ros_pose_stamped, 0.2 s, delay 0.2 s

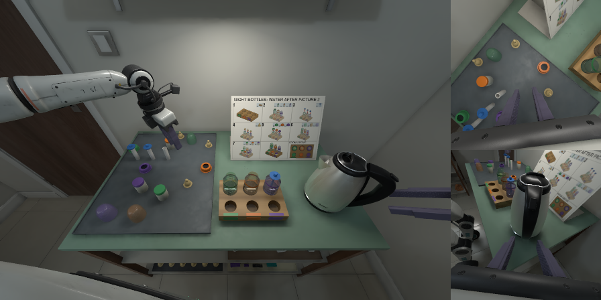R 470 -437 129, 28 67 -68, 92 -38 0, 55. L 545 303 161, 15 -9 -98, -49 -87 0, 32. Base. Head 12 44. Camera 150 17 556, 70 15 -69, 21 -98 0
right_pose: {position: {x: 0.4702, y: -0.4374, z: 0.1290}, orientation: {x: -0.763, y: -0.509, z: -0.331, w: 0.221}}
right_gripper: {position: 0.0553}
left_pose: {position: {x: 0.5450, y: 0.3032, z: 0.1612}, orientation: {x: 0.963, y: -0.253, z: 0.085, w: 0.022}}
left_gripper: {position: 0.0321}
base: {forward: 0.0000, left: 0.0000, turn_left: 0.000}
head: {pan: 0.208, tilt: 0.768}

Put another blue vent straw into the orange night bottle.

right_pose: {position: {x: 0.4701, y: -0.4372, z: 0.1289}, orientation: {x: -0.763, y: -0.509, z: -0.331, w: 0.221}}
left_pose: {position: {x: 0.5577, y: 0.3991, z: 0.1548}, orientation: {x: 0.968, y: -0.237, z: 0.084, w: 0.020}}
head: {pan: 0.206, tilt: 0.767}
